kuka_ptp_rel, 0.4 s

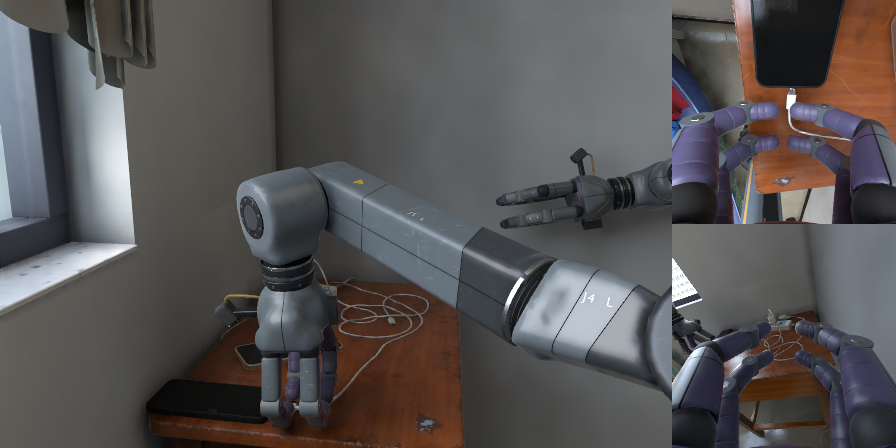R joints -10 54 -31 129 57 -7 85, 564 -48 925, 62 76 -18, 72 -65 -27, 29, tips 22 -25 176, 22 24 176, -22 24 176, -22 -24 176. L joints -17 26 18 114 39 -100 134, 433 476 752, 4 -15 -99, 72 -68 13, 11, tips 22 15 156, 22 -15 156, -22 -14 156, -22 14 156. Torso joints 663. Camera -128 812 1132, 81 -55 -21, -56 -83 0

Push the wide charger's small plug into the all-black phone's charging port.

R: PTP_REL {A1 0.02, A2 -0.05, A3 0.00, A4 -0.02, A5 -0.02, A6 -0.05, A7 0.00}
R: GRIP(29.9)
L: PTP_REL {A1 0.30, A2 -0.09, A3 -0.54, A4 -0.52, A5 -0.29, A6 0.41, A7 0.06}
L: GRIP(11.3)
